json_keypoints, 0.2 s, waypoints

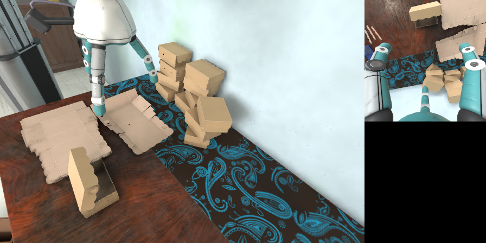R 648 -599 408, 0 0 -100, 0 100 0, 142, tips 0 -82 147, 71 41 147, -71 41 147. Camera 781 -900 616, 4 72 -70, 99 7 12
{"arm": {"points": [648.5, -598.9, 528.2, 648.4, -680.0, 408.2, 648.4, -517.9, 408.2], "thumb": [0.0, -81.8, 146.7], "index": [70.7, 40.7, 146.8], "middle": [-70.7, 40.7, 146.8]}}

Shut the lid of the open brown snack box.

{"arm": {"points": [647.1, -599.5, 528.1, 643.5, -680.5, 408.1, 650.6, -518.6, 408.1]}}
